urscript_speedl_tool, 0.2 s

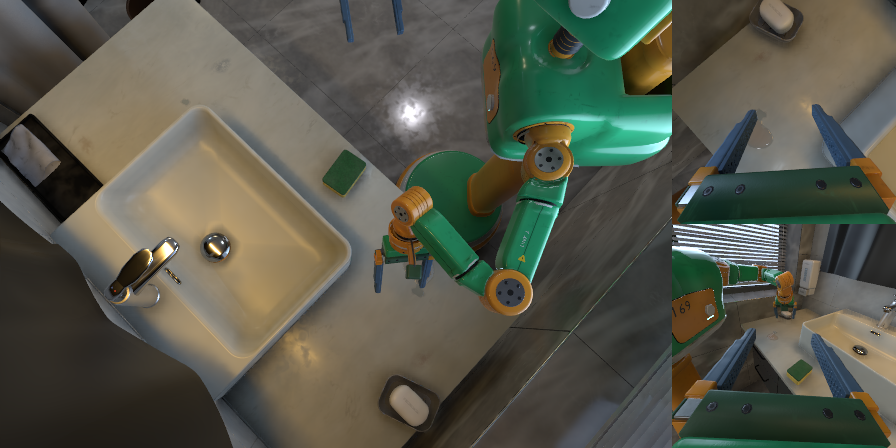R 62 804 511, 15 18 -97, -99 2 -15, 80. L 118 986 63, 0 86 -51, -99 -6 -11, 80. Camera 1109, -1 98 19, 100 1 0

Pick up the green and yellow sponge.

speedl(in_tool([0.000, 0.000, 0.000, 0.00, 0.00, 0.00]), a=5) # right
rq_move(0) # right
speedl(in_tool([-0.198, 0.010, -0.113, -0.24, -0.01, 0.49]), a=5) # left
rq_move(2) # left
